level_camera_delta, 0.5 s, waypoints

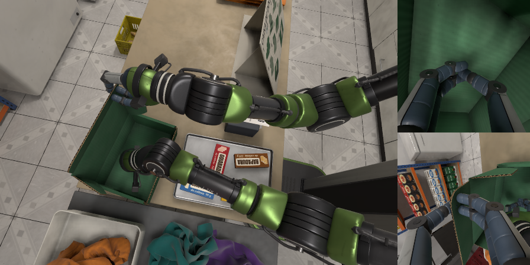R -166 441 252, -70 68 23, 65 73 -22, 0, tips 0 -19 144, 12 -3 143, -12 -3 143. L -167 711 136, -17 98 9, -99 -17 2, 0, tips 0 -1 141, 12 -2 143, -12 -1 145. Base. Camera 727, 5 94 34, 100 -5 0

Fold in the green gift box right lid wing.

R495512501504500509500t500522490i500489495m500490495 L503515499500500498500t500483489i500513494m500515492 B500500500
